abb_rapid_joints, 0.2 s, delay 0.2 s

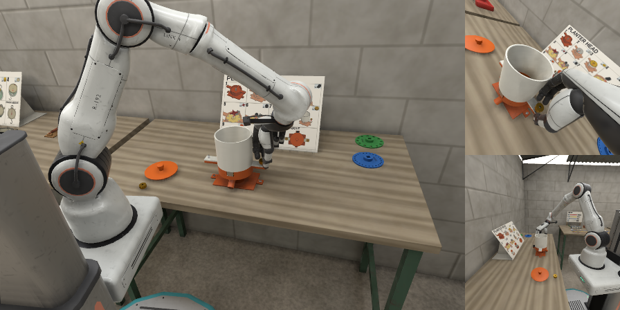R joints 69 24 105 25 74 -132, 374 -407 103, 2 8 -100, 95 31 4, 33, tips 21 39 176, 34 93 178, 9 93 178, -14 58 93, -30 55 85. Torso joints 524. Base. Camera -460 -455 627, 84 15 -52, 13 -99 -7
MoveAbsJ [68.8,23.8,104.7,25.4,73.5,-132.0], vmax, fine, tool0;
g_MoveTo 33.0;
Set_thumb [20.7,38.9,176.2];
Set_index [33.9,93.3,177.8];
Set_middle [9.3,93.2,177.7];
Set_ring [-13.8,57.6,93.3];
Set_little [-30.3,55.4,84.5];
Set_torso [523.5];
Set_base [0.0,0.0,0.0];

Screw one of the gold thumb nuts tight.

MoveAbsJ [68.8,23.9,104.7,25.4,73.5,-131.9], vmax, fine, tool0;
g_MoveTo 20.6;
Set_thumb [21.4,44.6,176.2];
Set_index [33.9,86.5,177.8];
Set_middle [9.3,84.7,177.8];
Set_ring [-13.9,57.6,93.3];
Set_little [-30.1,55.5,84.6];
Set_base [0.1,-0.1,0.0];
